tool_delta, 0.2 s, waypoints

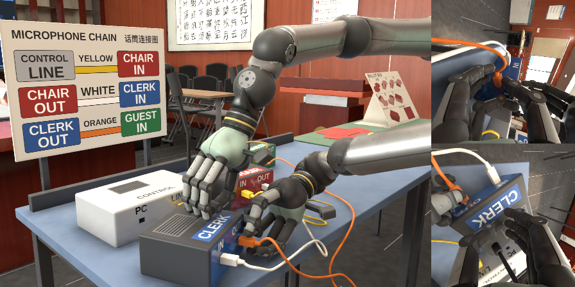R -19 259 621, -38 87 -31, -64 -49 -59, 3, tips 0 -11 144, 23 10 147, 0 10 147, -23 10 147. L 61 303 618, -67 29 -68, -22 -96 -19, 19, tips 0 6 142, 23 -23 147, 0 -31 149, -23 19 111. Base. Camera 1135, 0 22 97, 100 0 0

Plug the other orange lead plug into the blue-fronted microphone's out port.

R500496507501500500512t500487504i500500500r500500500 L509498501501499499499t500500500i500500500m500500500r500499501 B500500500
